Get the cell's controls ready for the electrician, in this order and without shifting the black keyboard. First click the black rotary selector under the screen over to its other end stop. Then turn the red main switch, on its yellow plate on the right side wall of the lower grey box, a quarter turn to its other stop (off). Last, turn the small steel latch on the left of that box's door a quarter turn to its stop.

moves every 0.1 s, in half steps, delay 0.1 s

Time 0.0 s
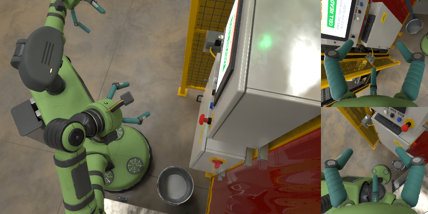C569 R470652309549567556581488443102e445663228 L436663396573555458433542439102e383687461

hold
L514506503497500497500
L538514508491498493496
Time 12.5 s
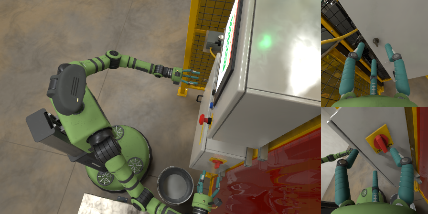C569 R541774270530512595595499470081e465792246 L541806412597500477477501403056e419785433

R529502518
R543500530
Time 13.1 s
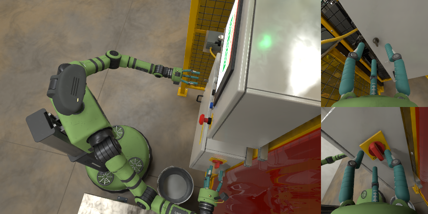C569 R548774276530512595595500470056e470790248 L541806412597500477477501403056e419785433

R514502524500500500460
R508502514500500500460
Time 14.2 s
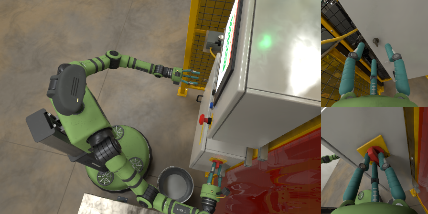C569 R550774280529511595596492471023e472790250 L541806412597500477477501403056e419784433

R503506501480504415500
R503506501478504410500
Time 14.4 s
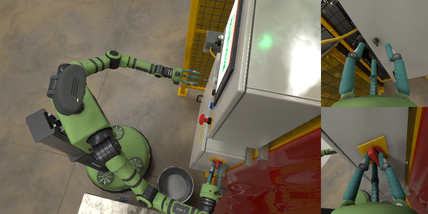C569 R550775280531510595592474472023e471791250 L541806412597500477477501403056e419784433

R503506501479504407500
R503506501480504409500
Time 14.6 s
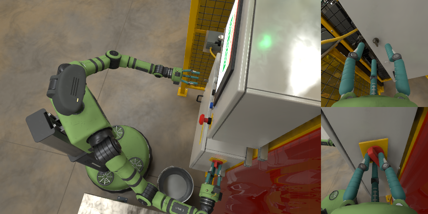C569 R550775280533508594584451475023e471793252 L541806412597500477477501403056e419784433

R503504501480504409500e501526534
R504504500482504408500
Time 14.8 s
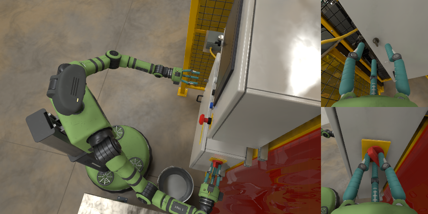C569 R550775280535505594570432478023e471795253 L541806412597500477477501403056e419784433

R504504500482502408500
R504504500482502410500
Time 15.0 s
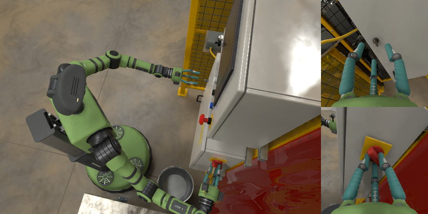C569 R551775280535502594552416482023e471796256 L541806412597500477477501403056e419784433

R504504500485502415500
R504502500487502425500
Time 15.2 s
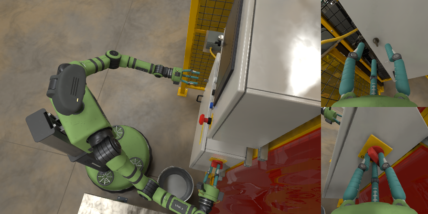C569 R551775280536499593530406488023e472797257 L541806412597500477477501403056e419784433

R503502501491500441500
R503502501495500457500
